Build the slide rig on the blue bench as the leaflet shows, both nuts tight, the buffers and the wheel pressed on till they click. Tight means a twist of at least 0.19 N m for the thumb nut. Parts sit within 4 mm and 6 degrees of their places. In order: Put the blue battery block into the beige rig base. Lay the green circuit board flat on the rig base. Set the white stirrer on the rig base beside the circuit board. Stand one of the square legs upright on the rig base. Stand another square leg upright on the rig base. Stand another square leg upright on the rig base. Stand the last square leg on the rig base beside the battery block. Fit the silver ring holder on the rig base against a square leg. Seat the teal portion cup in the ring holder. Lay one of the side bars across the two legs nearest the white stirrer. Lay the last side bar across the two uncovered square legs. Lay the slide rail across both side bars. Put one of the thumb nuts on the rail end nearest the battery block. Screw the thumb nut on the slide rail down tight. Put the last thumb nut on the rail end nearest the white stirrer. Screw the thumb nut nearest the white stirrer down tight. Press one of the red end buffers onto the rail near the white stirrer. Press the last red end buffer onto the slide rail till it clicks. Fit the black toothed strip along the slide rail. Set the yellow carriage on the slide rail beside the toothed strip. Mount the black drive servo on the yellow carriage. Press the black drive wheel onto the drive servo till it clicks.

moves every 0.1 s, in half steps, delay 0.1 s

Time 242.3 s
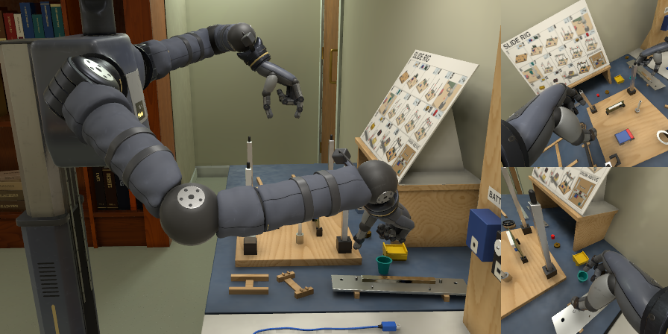C518 R559610476478592533583500556038t515509625i516582625m506543574r490540566l479539560e474570421 L520560556499597475400500502035t515488624i515419625m507456574r490460566l479461560e473518646

R531520525483484486500t500503500i500497500 L536518569507500498500
R527516524486486489500t500504500 L535518567508500500500
R522514521487488490500t500504500i500494500m500500499l500500499 L535516565508500500500
R516510513490492493500t501514498i501484498m500500497r500500497l500500498 L535514565507500498500e472504517
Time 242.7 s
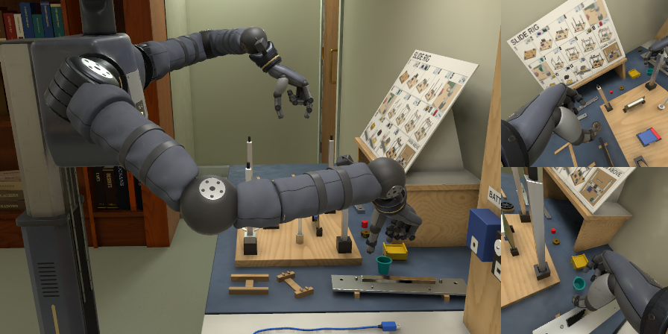C518 R566615481484597518575500566031t515514625i516578625m506543574r490540566l479539560e482570430 L529564573499598481400500502035t515488624i515419625m507456574r490460566l479461560e464523653

R510506507494494494500t500503500i500497500m501500500r500500499l500499500 L535514567507500498500
R504502504t499497500i499506500m500500501r500500501l500500501 L536514569508498500500
R501500501 L538516567508498500500
Rt500497500 L538516565507500498500
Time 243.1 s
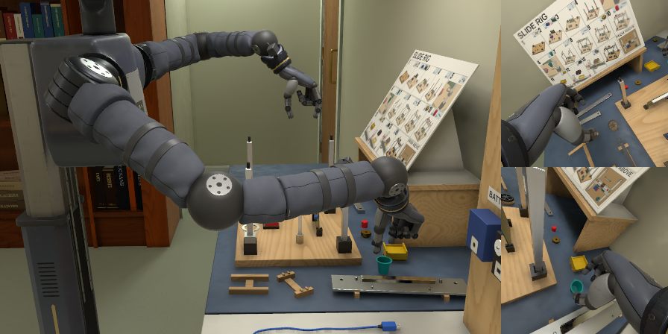C518 R567616482486598515573500568029t515516624i515577625m506543574r490540566l478539560e483570432 L537567588500599487400500501035t515488624i515419625m507456574r490460566l479461560e459524656

Rt500499500 L538518562507500498500
L533526555508500500500
L529538548
L523550542506500500500
